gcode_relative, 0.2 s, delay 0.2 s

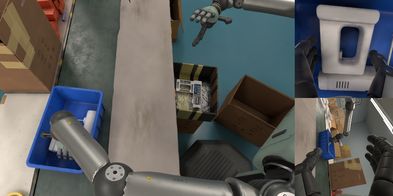R 566 -152 1052, -17 98 6, 16 -3 99, 100, tips 0 -59 145, 23 58 147, 0 58 147, -23 57 147. L 668 509 779, 17 13 -98, 62 -79 0, 116, tips 0 68 145, 23 -66 147, 0 -66 147, -23 -66 147. Camera 293 411 1686, 29 -30 -91, -70 -71 1

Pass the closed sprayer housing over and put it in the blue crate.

T1 G91 G1 X0.0 Y0.0 Z0.0 A0.0 B0.0 C0.0 S100.2
T2 G91 G1 X0.0 Y0.9 Z10.7 A0.0 B0.0 C0.0 S116.5
